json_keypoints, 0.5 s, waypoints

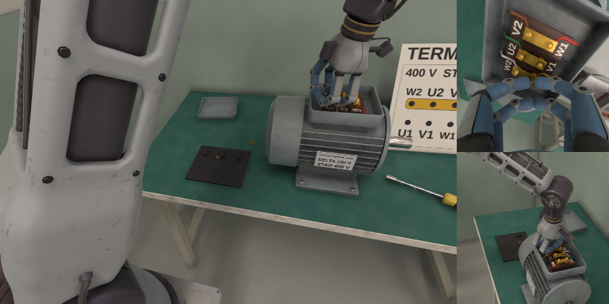R 797 -283 230, 7 18 -98, -90 -40 -14, 5, tips 19 -11 131, 18 10 130, -18 6 130, -18 -6 129. Base. Camera 275 -215 535, 70 23 -68, 25 -96 -7
{"arm": {"points": [788.8, -305.0, 347.5, 808.5, -278.0, 231.6, 786.3, -288.0, 228.1], "thumb": [18.6, -10.7, 130.6], "index": [18.4, 9.8, 130.4], "middle": [-18.4, 6.3, 129.6], "ring": [-18.4, -6.0, 129.4]}, "base": [0.0, 0.0, 0.000]}

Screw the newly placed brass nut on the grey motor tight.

{"arm": {"points": [784.1, -299.1, 345.5, 815.3, -280.2, 230.7, 795.7, -281.3, 226.9], "thumb": [18.5, -7.4, 128.7], "index": [18.4, 3.7, 127.3], "middle": [-18.4, 3.0, 128.1], "ring": [-18.4, -3.1, 127.7]}, "base": [0.1, 0.0, 0.000]}
